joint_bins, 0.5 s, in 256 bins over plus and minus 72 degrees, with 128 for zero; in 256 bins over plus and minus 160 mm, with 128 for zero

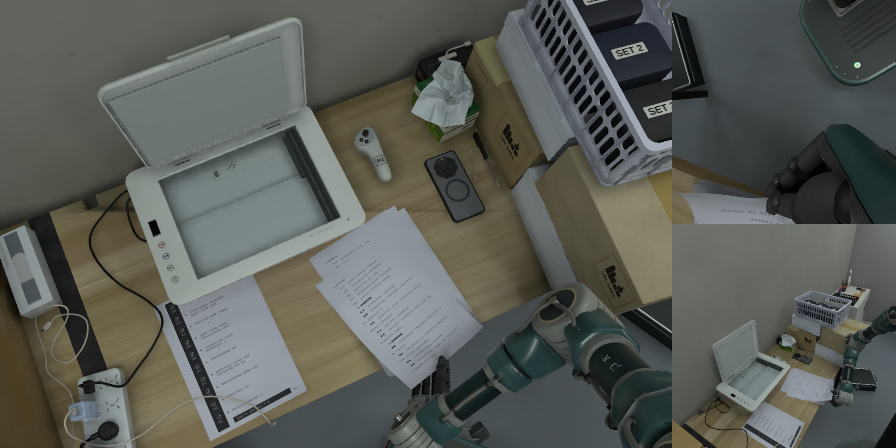R joints 8 37 -68 89 14 -93 -50, 219 -284 779, 12 -92 -38, -40 30 -86, 0, tips 16 41 126, 23 51 126, 3 47 126, -13 47 122, -27 49 109. Torso joints 899. Camera 403 -109 1913, 10 -31 -94, -93 -36 2

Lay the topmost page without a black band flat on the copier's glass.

126 126 126 126 126 129 131 0 128 126 129 128 129 128 128 130 128 128 130 128 128 129 128 128
